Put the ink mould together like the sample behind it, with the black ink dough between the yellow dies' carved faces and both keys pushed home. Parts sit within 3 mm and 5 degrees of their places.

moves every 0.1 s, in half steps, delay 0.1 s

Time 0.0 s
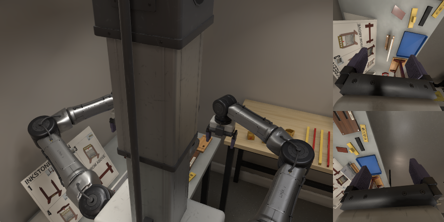C533 R557701499500600500590500457094e605665433 L453704520500600500590500457094e385671476

hold
R500498500 L500498500
R500490500e500490500 L500490500e500490500
R500480500e500480500 L500480500e500480500
R500470500e500470500 L500470500e500470500
R500464500e500464500 L500464500e500464500
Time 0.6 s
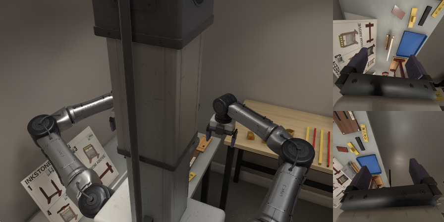C533 R557698499500600500590500457094e605663433 L453702520500600500590500457094e385669476

R500454500e500456500 L500454500e500458500
R500446500e498452501 L500446500e500452500
R500446500e498450501 L500446500e502452499
R500452500e500454500 L500452500e500456500
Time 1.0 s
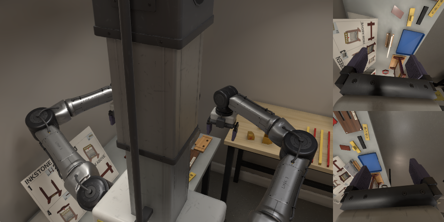C533 R557689499500600500590500457094e605655433 L453693520500600500590500457094e385661476

R500458500e500456500 L500458500e500456500
R500458500e500458500 L500458500e500456500
R500460500e500458500 L500458500e500458500
R500458500e500458500 L500458500e500458500
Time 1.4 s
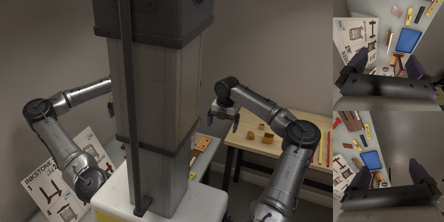C533 R557679499500600500591500457094e605645433 L453683520500600500590500457094e385651476

R500460500e500458500 L500460500e500458500
R500456500e500458500 L500458500e500458500
R500458500e500458500 L500458500e500458500
R500460500e500458500 L500460500e500458500
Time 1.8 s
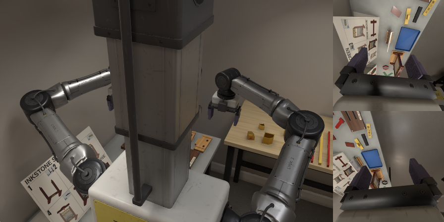C533 R557671499500600500591500457094e605636433 L453674520500600500590500457094e385643476

R500458500e500458500 L500458500e500458500
R500458500e500458500 L500458500e500458500
R500456500e500458500 L500456500e500458500
R500460500e500460500 L500460500e500458500
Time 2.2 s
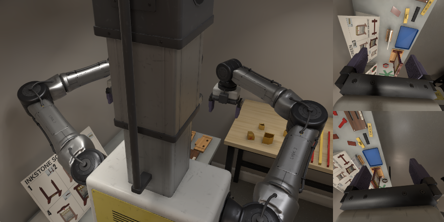C533 R557662499500600500590500457094e605628433 L453665520500600500590500457094e385634476

R500460500e500460500 L500460500e500460500
R500462500e500460500 L500462500e500460500
R500460500e500460500 L500462500e500460500
R500458500e500460500 L500460500e500460500
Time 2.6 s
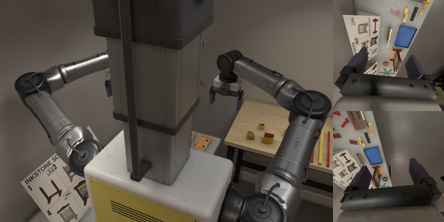C533 R557653499500600500590500457094e605619433 L453657520500600500590500457094e385625476

R500462500e500460500 L500460500e500460500
R500460500e500460500 L500460500e500460500
R500460500e500460500 L500460500e500460500
R500460500e500460500 L500460500e500460500
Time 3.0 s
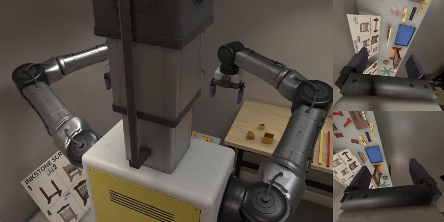C533 R557645499500600500591500457094e605611433 L453649520500600500590500457094e385617476

R500466500e500462500 L500464500e500462500
R500472500e503468501 L500472500e498466501
R500482500e503476501 L500482500e498474501
hold
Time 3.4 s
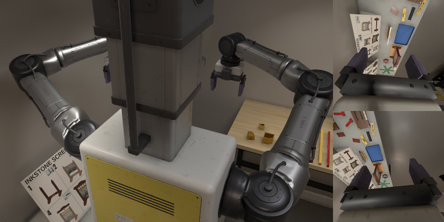C533 R557638499500600500590500457094e605603433 L453641520500600500590500457094e385609476

R500498500
hold
hold
hold
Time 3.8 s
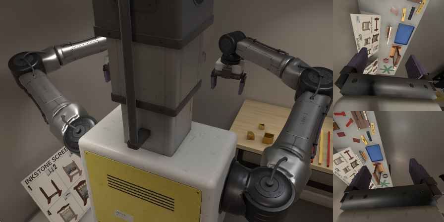C533 R557637499500600500590500457094e605602433 L453641520500600500590500457094e385608476

L500498500
B502500502
R500500500 B505500507
B509500513
B512500519
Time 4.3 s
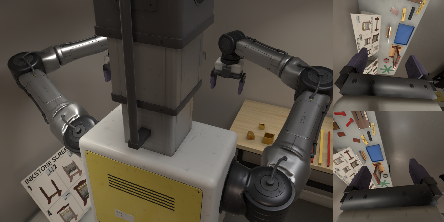C533 R557637500500600500591500458094e605602435 L452640520500600500591500458094e385607476

B517500525
B521499531
B526498536
B530498541
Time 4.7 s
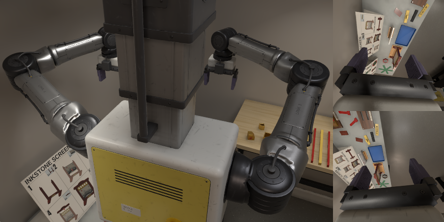C533 R551637510500600500593500465094e604602448 L445640523500600500593500464094e381607474

B534497546
B538495551
B543492556
B547490560
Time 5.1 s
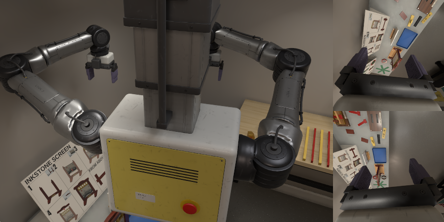C533 R539637528500600500597500477094e600602474 L433640527500600500597500477094e376607470

B551487564
B555484567
B558480570
B560475573
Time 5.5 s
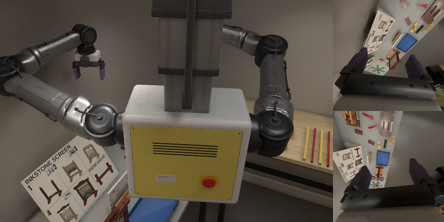C533 R524637551500600500600500495094e593602509 L419640531500600500600500495094e373607464

B562470575
B563466577
B563461579
B562457581
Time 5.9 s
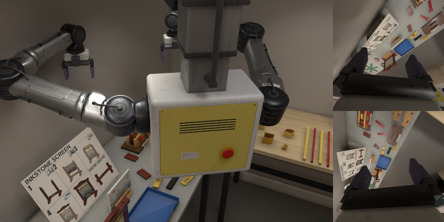C533 R506637575500600500599500517094e583602549 L408640533500600500599500517094e378608458

B561453581
B559449581
B555445581
B551442581
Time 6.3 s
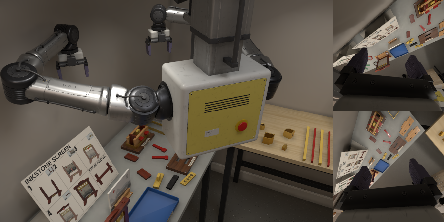C533 R488637596500600500592500539094e569602588 L403640532500600500592500539094e391607452

B547441580
B542440579
B537439577
B532440575
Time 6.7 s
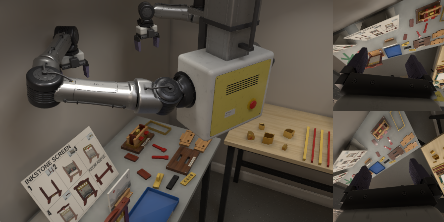C533 R474637609500600500581500559094e554602620 L405640527500600500581500559094e412607446

B528442572
B523445569
B518447566
B514451562
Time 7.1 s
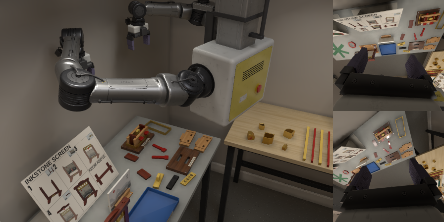C533 R463637614500600500566500575094e540602642 L414640520500600500566500575094e437607442

B511454558
B508459553
B506463549
B504467545
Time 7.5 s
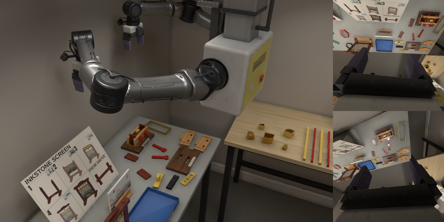C533 R458637613500600500553500585094e528602653 L425640512500600500553500585094e461607440

B502471539
B501476534
B501480528
B500485523
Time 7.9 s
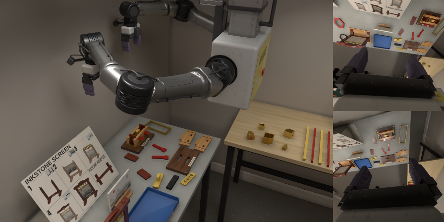C533 R455637611500600500542500591094e520602658 L434640506500600500542500591094e479607438

B499489517
B500493511
hold
hold
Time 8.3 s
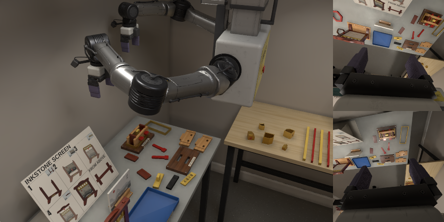C533 R454637608500600500537500593094e517602660 L439640503500600500537500593094e487607438

hold
hold
hold
R509512501500496500484 L509512503500506500460
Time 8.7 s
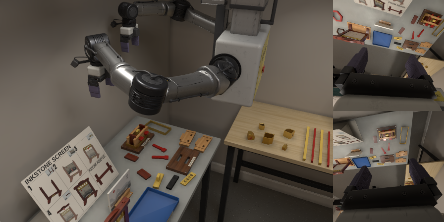C533 R454637608500600500537500593094e517602660 L439640503500600500537500593094e487607438

R522526503500488500500 L523526505500514500460
R540550508500478500500 L543550509500526500460
R556570509500470500500 L559570512500536500500
R570590513500462500500 L575586516500544500460
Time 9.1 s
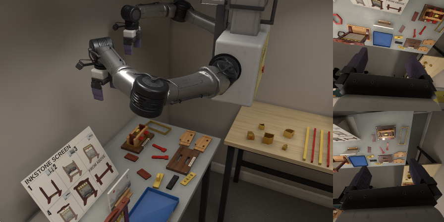C533 R458642609500600500529500596091e518604664 L443646504500600500546500589090e488610436

R576596513500458500500e533548556 L580594518500548500467
R578598512499458498500e533544550 L580596518500550500500
R576596513499458498500e535548548 L578596519499550498500
R576598513499458498500 L574598520499550498500
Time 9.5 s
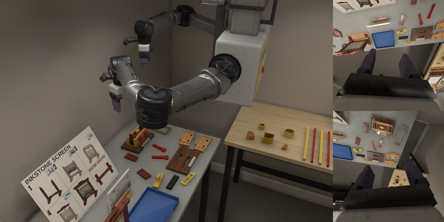C533 R474661612500600500501500600078e525614675 L459665507499600500573501568054e491617432

R576598515500460500500 L569602519502548499500e492520507
R576598513500460500500 L566604521502548499500
R576598513500458500500 L562606522500548500500
R576598513499458498500 L560608522500548500500
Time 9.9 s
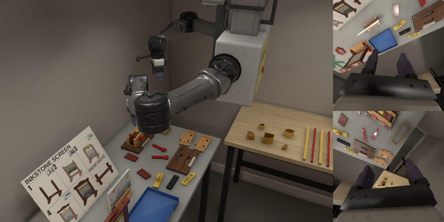C533 R489682614499600500472500596078e532626684 L474686511500600500592500539048e489622433

R574598514500458500500 L559608521500548500500
R574598514500460500500e534548520 L563606519500546500500e454538547
R574600514500460500500e533546517 L568604520500546500500e454548551
R574600514500460500500 L575598517502546499500e472576543
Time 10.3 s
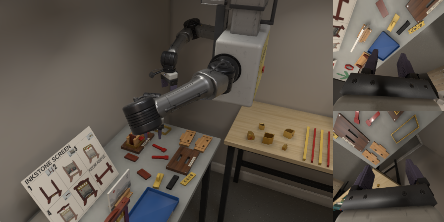C533 R505702617500600500444500583078e539637689 L487709516500600500600501505048e481629441

R573600512500460500500 L583592515499546498500e488600533
R573600512500462500500 L590586512500544500500e498606532
R571602512500462500500 L592584512500544500500e500602540
R570602513500462500500 L594582511500544500500e509602539
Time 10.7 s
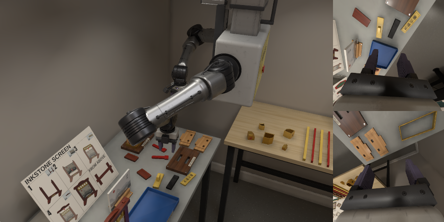C533 R520724620500600500423500564078e546648691 L503728519500600500596500472048e477648450

R565600512500464500500 L588582511500542500500
R554588510500472500500 L573578510500536500500e515584539
R540574508500478500500 L553570508502528499500e523570526
R524552503500486500500 L531550505502516499500e523546512
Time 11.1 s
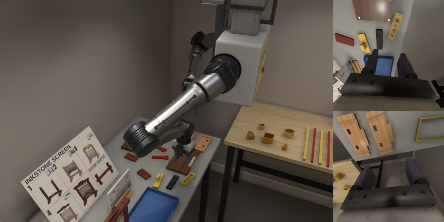C533 R534744622500600500410500543078e552658691 L521745521500600500584500445048e479668459

R513534500500492500500e513524496 L513534502500508500500e513526506
R503516501 L503516501e504510505
hold
hold
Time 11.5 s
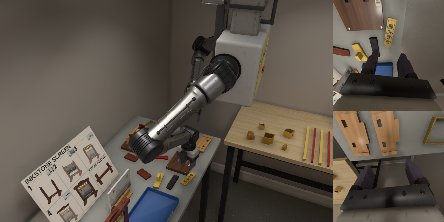C533 R537752622500600500407500536078e555663690 L526754522500600500579500438048e482674461

hold
hold
hold
L500512500
L500528500
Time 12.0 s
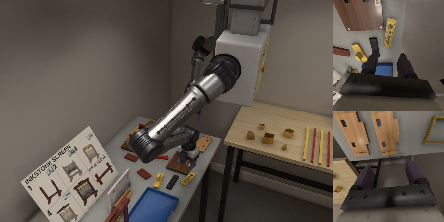C533 R537752623500600500407500536078e555663690 L526754522500600500579500439048e482674461

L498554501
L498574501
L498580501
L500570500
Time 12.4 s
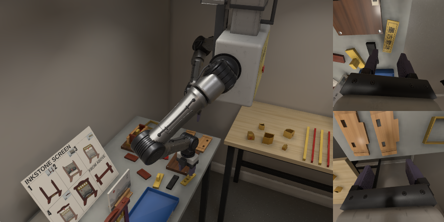C533 R537752623500600500407500536078e555663690 L525766522500600500579500439048e484679464

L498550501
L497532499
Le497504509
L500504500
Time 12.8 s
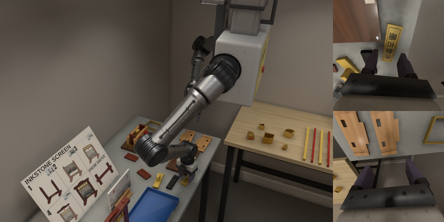C533 R537752623500600500407500536078e555663690 L525776522500600500579500439048e486684466

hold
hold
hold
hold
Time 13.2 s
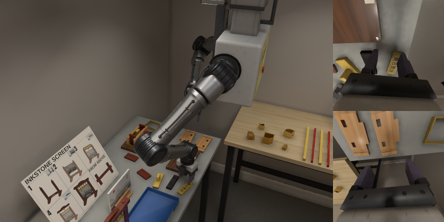C533 R537752623500600500407500536078e555663690 L525776522500600500579500439048e485684467

L498496488500502500500
L497490472500504500500
L495490451500504500500
L493494441500504500500e522476438
L495504453500504500500e526486450
